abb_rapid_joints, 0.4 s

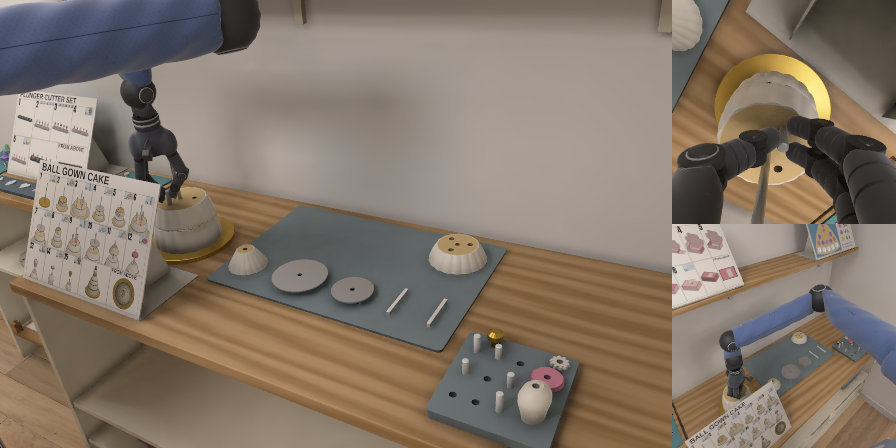R joints 88 23 -103 99 -71 -7 43, 753 5 168, 8 7 -99, -55 84 2, 5, tips 0 -15 177, 15 12 178, -15 13 178. Torso joints 907. Base. Camera -150 -1113 788, 72 49 -49, 52 -85 -10
MoveAbsJ [88.4,22.6,-103.2,99.3,-71.4,-7.5,42.6], vmax, fine, tool0;
g_MoveTo 4.6;
Set_thumb [0.0,-14.8,176.8];
Set_index [15.2,11.8,177.7];
Set_middle [-15.2,12.7,178.3];
Set_torso [906.7];
Set_base [0.0,0.0,0.0];

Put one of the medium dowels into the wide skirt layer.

MoveAbsJ [88.1,22.2,-104.0,98.4,-70.6,-7.1,36.6], vmax, fine, tool0;
g_MoveTo 2.0;
Set_thumb [0.0,-12.7,175.5];
Set_index [15.2,11.9,177.7];
Set_middle [-15.2,10.6,177.5];
